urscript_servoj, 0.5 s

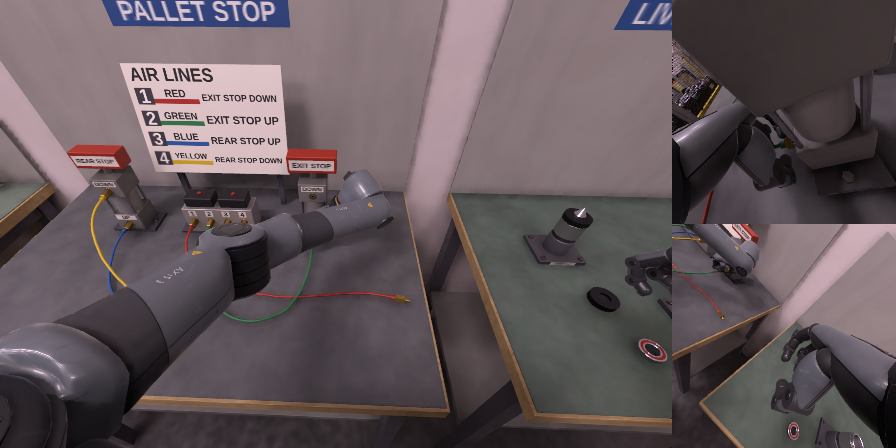R joints 6 39 28 138 66 -109 0, 432 -346 270, 0 1 -100, 90 44 1, 15, tips 17 24 108, 26 68 109, 6 44 75, -13 40 67. L joints 64 16 -69 41 48 -106 156, 657 209 22, 10 9 -99, 45 -89 -3, 13, tips 17 -26 108, 26 -67 109, 6 -44 73, -13 -41 65. Torso joints 708. Base. Head 14 44. Camera 130 19 617, 70 17 -69, 24 -97 0
servoj([0.0982, 0.6777, 0.4880, 2.4116, 1.1478, -1.8946, -0.0050]) # right
rq_move(215) # right
set_thumb([0.017, 0.024, 0.108]) # right
set_index([0.026, 0.068, 0.109]) # right
set_middle([0.006, 0.044, 0.075]) # right
set_ring([-0.013, 0.040, 0.067]) # right
servoj([1.1245, 0.2785, -1.2034, 0.7208, 0.8462, -1.8478, 2.7290]) # left
rq_move(221) # left
set_thumb([0.017, -0.026, 0.108]) # left
set_index([0.026, -0.067, 0.109]) # left
set_middle([0.006, -0.044, 0.073]) # left
set_ring([-0.013, -0.041, 0.065]) # left
set_torso([0.708])
set_base([0.000, 0.000, 0.0000])
set_head([0.2425, 0.7665])

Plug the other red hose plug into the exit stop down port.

servoj([0.0982, 0.6777, 0.4878, 2.4130, 1.1477, -1.8949, -0.0040]) # right
servoj([1.1093, 0.3091, -1.1926, 0.7862, 0.8371, -1.8697, 2.7420]) # left
rq_move(222) # left
set_index([0.026, -0.066, 0.109]) # left
set_middle([0.006, -0.044, 0.075]) # left
set_ring([-0.013, -0.040, 0.067]) # left
set_head([0.2403, 0.7665])
